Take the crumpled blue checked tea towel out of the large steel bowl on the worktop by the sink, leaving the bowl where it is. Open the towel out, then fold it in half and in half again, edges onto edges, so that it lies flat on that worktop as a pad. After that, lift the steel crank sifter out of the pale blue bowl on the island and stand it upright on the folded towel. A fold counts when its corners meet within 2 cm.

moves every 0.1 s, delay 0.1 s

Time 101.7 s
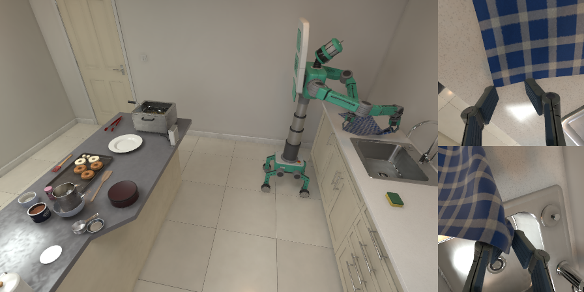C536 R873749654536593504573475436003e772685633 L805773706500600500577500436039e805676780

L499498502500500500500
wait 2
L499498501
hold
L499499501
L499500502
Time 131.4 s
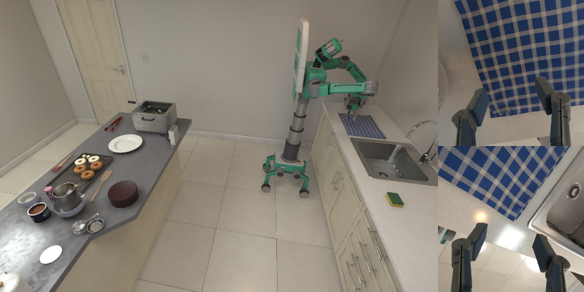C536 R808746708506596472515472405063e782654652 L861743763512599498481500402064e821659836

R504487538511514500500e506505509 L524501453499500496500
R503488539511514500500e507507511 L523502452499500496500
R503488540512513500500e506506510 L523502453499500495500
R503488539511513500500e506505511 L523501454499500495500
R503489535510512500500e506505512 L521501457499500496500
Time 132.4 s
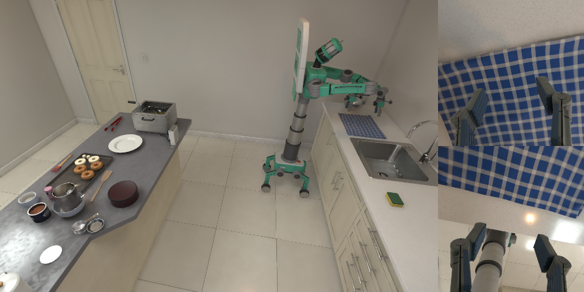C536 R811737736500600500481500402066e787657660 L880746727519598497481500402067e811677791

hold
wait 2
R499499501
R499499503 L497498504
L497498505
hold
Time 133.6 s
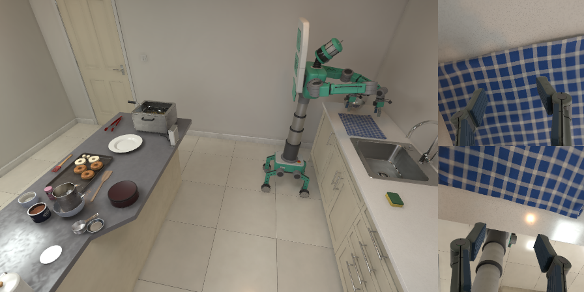C536 R812738737500600500481500402066e787657660 L880746728520598496481501402067e812677792

R499519501e501522500 L498519502e497525495
R500524501e501524501 L498524502e497528495
R499526501e501526501 L498526502e497530495
R499523501e501526500 L498523502e497529495
R499521501e501524500 L498520502e498527496
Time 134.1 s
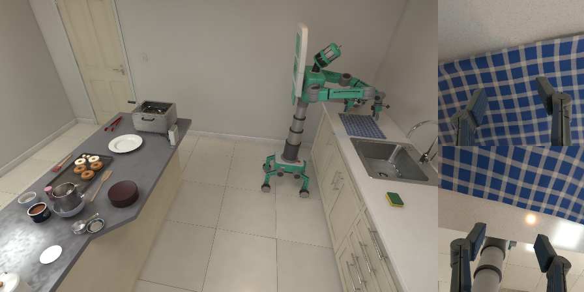C536 R812751737500600500481500402066e787669661 L880759728520598496481500402067e812689792

R499521501e500524500 L497519502e498526496
R499517501e500523500 L498516502e498524497
R499510501e500518499 L498510503e499518498
hold
hold
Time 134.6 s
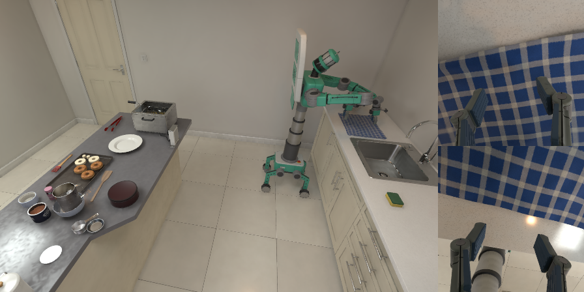C536 R812759737500600500481500402066e787678660 L880767728520598496481500402067e812697793

hold
hold
hold
R503503502 L499500502
R508507504 L500501502499501499500
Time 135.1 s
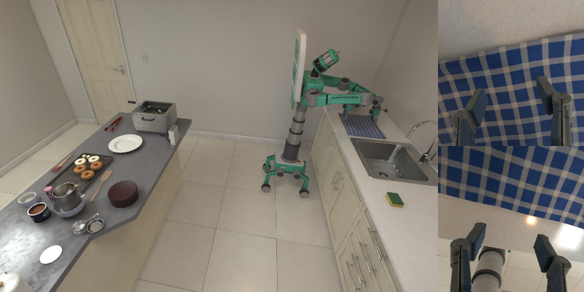C536 R812759737500600500481500402066e787678661 L880767728520598497481501402067e812697792

R515513506500501500500 L501504501499501497500
R521518507 L503505502499501496500
R523521508500501499500 L502507502499501497500
R521521507500501499500e506521512 L503507502499501497500
R515519506500501499500 L502508502499501497500
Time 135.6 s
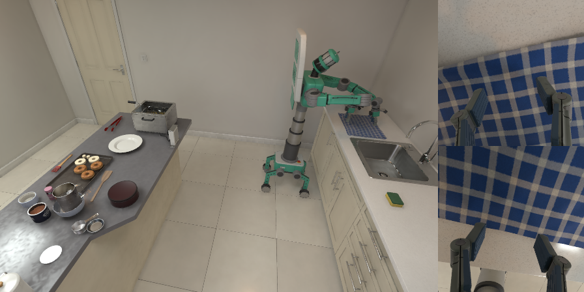C536 R823769740500600500479500402066e790685667 L882771728525597495479500402067e812699793

R509516504 L500509502
R504513502 L498509502
R501512501 L497509501
R499508500 L498506501
R499505501 L498503502
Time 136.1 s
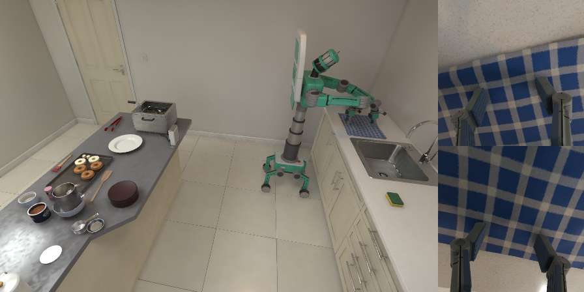C536 R825777741500600500479500402066e792690670 L883776728526596494478500402067e812703792

hold
L497499502500500499497
L497499502500500499509
hold
L498499502
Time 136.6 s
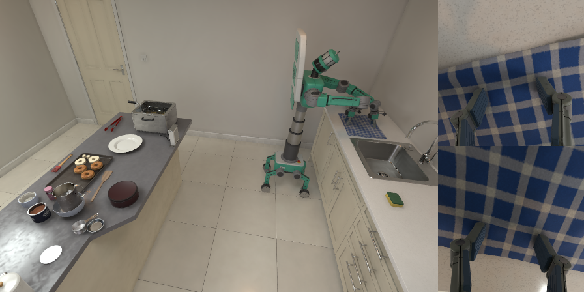C536 R825777741501600500479500402066e792690670 L883777728527596494478500402066e812703792

hold
hold
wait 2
R498499501500500500490 L498499502500500500490
L497499502
hold
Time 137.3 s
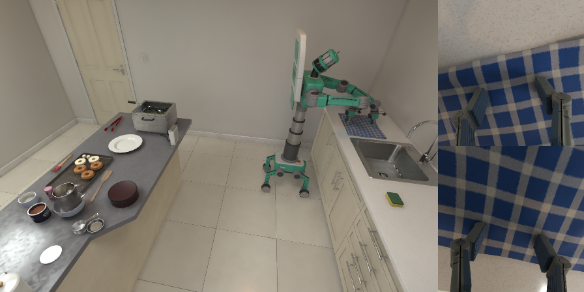C536 R825777741501600500479500402065e792690670 L883777728527596494478500402066e812703792

hold
R499500501500500500497
L498500502499500500497
hold
hold
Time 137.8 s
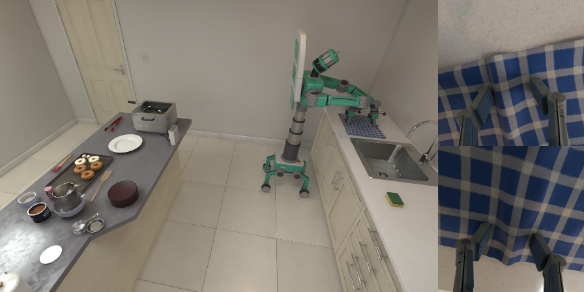C536 R825777741501600500479500402054e792690670 L883776728527596494478500402053e812703793

R498500501500500500490 L497500502500500500491
R497500501 L496500502
R497501501500500500490 L496501502500500500490
R496501501 L495501502
R496501501500500500490 L495501502499500501490
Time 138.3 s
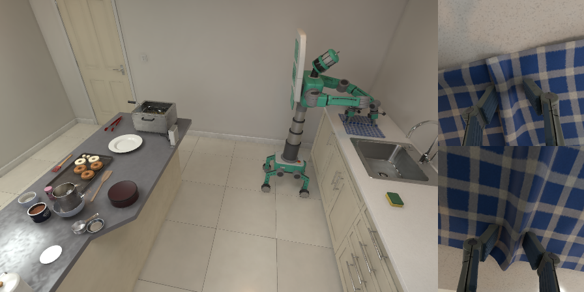C536 R824777741501600500479500402035e792690670 L882776728527596494478500402035e813702793

R496501501 L495501502
R496501501500500500490 L495501502499500500490
R495501501 L494501502500500500500
R495501501500500500492 L495500502500500500492
R496501501e500506499 L495500502
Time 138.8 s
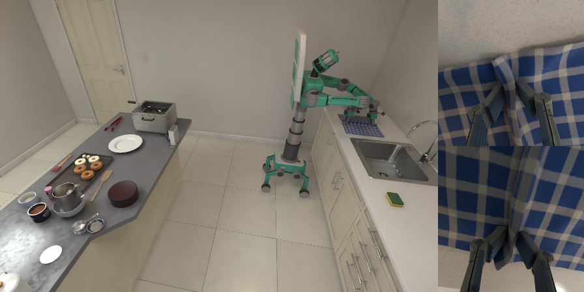C536 R823777741501600500479500402008e791690670 L880776729527596494478500402008e814700796

R496500501 L495500502500500500495
R495500501 L495500502
hold
R497501501 L497500501
L497500501
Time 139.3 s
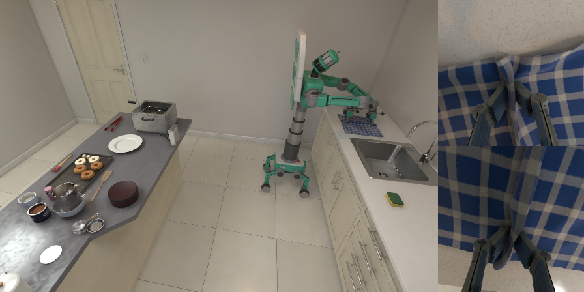C536 R821777742501600500479500402008e791690669 L879777729527596494479500402004e814699797

hold
hold
hold
R498495500 L498494501
R498487500 L498487501500500501500
R499475500500500500495 L500475502500500502500
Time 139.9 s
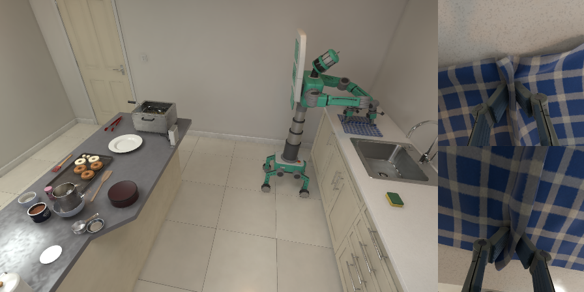C536 R821775741501600500479500402007e791689669 L879775729527596494478500402004e815698797

R499466501e497486494 L500466502500500502500
R500460501500500501500e497485495 L500459502500500502500
R499460501e497484497 L499459501500500503500
R500459500e496480497 L500459501501500503500
R500459499e495481496 L500459501500499502500
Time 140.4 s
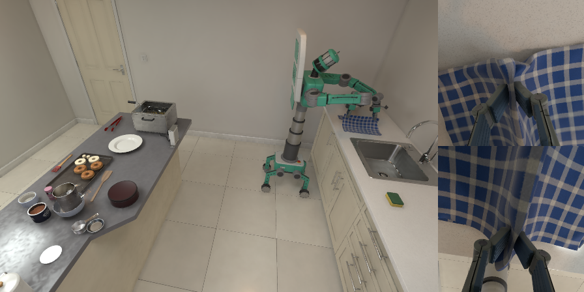C536 R821756741500600500479500402005e789679666 L880756729522597495478499402004e815688798

R501460494498497500500e495482496 L500461502499497502500
R502464489497493500500e494484494 L502463503498494502500
R505466482496489500500e493483493 L503466504496490502500
R506470476494487501500e492486490 L504469505495488502500
R506470473493485500500e493488491 L505470506494487502500
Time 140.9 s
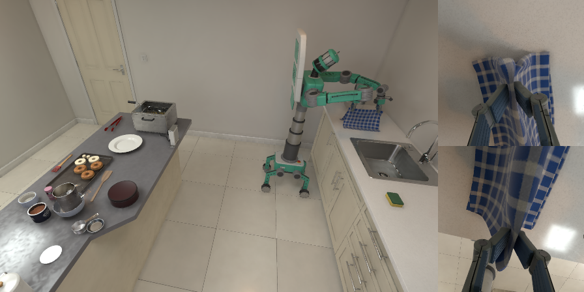C536 R824738734500600495493495400005e785669662 L882737730519598492491494401004e814680798

R507470473493484500500 L504471506493486502500
R507470472493484500500 L504471505493486502500
R507471473493485500500 L504470505494486502500
R508473472493485499500e492491491 L503473505494486502500
R509477471493484499500e493494490 L503476504493486501500
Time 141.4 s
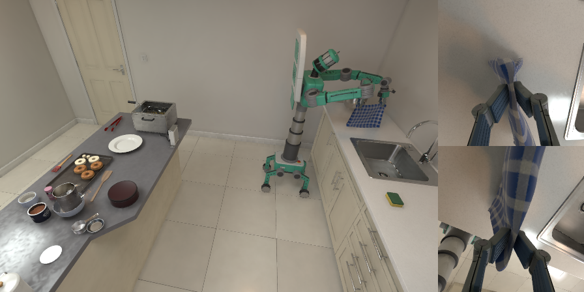C536 R828723719504599484521483404005e780661657 L885723732518597486517482403004e813675798

R512485470493484498500e493497489 L503484502492486501500
R515493470492484497500e494499489 L502492499491487501500
R518500468492483495500e495503488 L501501498490487500500e507506512
R520503467492483495500e494504487 L501504497489487499500
R520505467492484495500e494506486 L501506496489487500500
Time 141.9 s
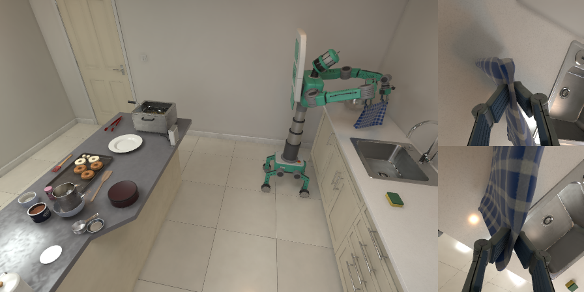C536 R837721702516595474547470417005e776661649 L887720730522594475540468414004e815673805

R520505467491484494500e494506486 L501505496490487500500
R519505468492484494500e494507485 L501505496490487499500
R517504471493485495500e494507486 L500505497491488499500
R513502478494489496500 L500502498492491500500
R508502486496492497500 L500501500495494500500
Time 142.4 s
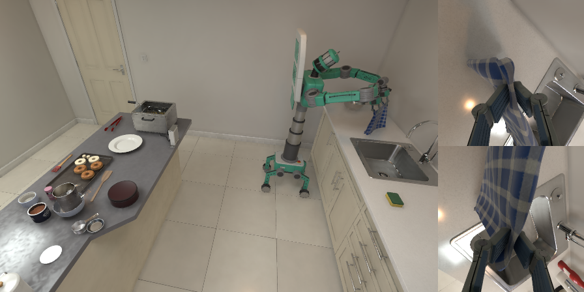C536 R847724685531589468563455436005e772663642 L889723727529589465557455431004e817674812

hold
R499499500499499500500
R499498501 L498498502
hold
hold
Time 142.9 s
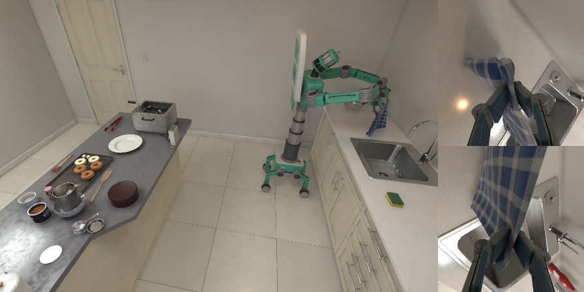C536 R848724684534589468565454439005e772663641 L889724727530588465558453433004e817674813

hold
R498498502
L499498501
hold
L499499502
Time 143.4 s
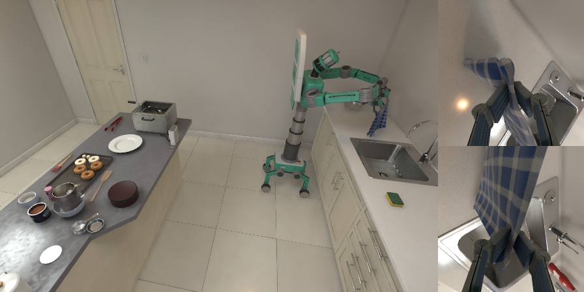C536 R848724684533589468565454439005e772663641 L889724727530588465558453433004e817674812

hold
hold
hold
hold
hold
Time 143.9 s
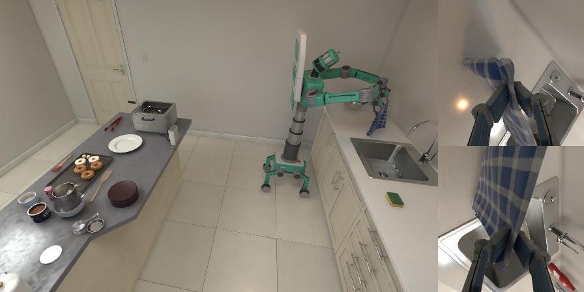C536 R848724684533589468565454439005e772663641 L889724727530588465558453433004e817674812

hold
hold
hold
hold
hold
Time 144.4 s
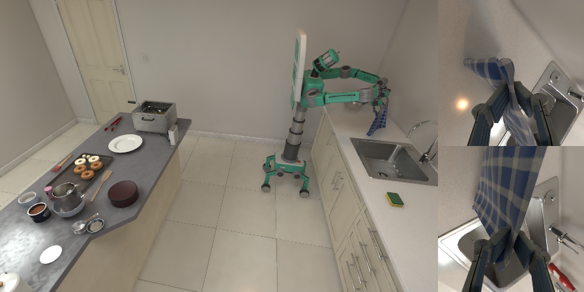C536 R848724684533589468565454439005e772663641 L889724727530588465558453433004e817674812

hold
hold
hold
hold
hold
hold
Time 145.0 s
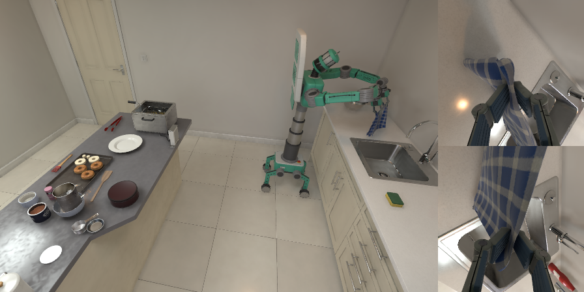C536 R848724684533589468565454439005e772663641 L889724727530588465558453433004e817674812

hold
hold
hold
hold
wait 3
R495500505 L495500505
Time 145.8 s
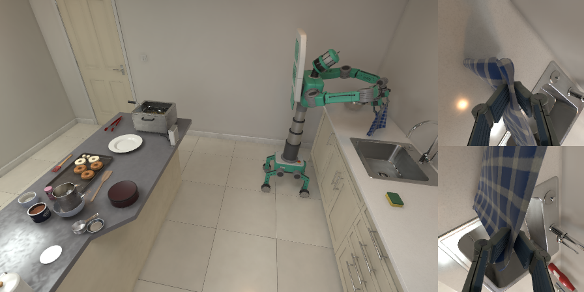C536 R848724684533589468565454439005e772663641 L889724727530588465558453433004e817674812

R491504509499500499500 L490504509499500499500
R484508516 L484509516
R479512522499499499500e505505504 L479512522498500499500
R476514525499499498500e507508505 L475514525
R475517525499500498500 L473517525498500499500
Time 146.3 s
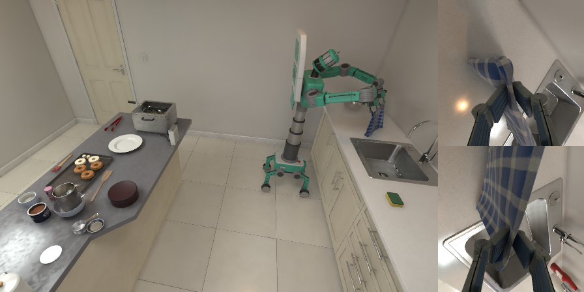C536 R841729690535588467564452440005e773664642 L882729734532587463557451434004e819670827

R476519523498500499500 L474519524498500499500e501499530
R477520522498500498500 L475521523498500499500e501503528
R478522522498500498500 L477523522497500498500
R478524521497500497500 L478524521497500498500
R478526521497500497500 L478525520497500498500
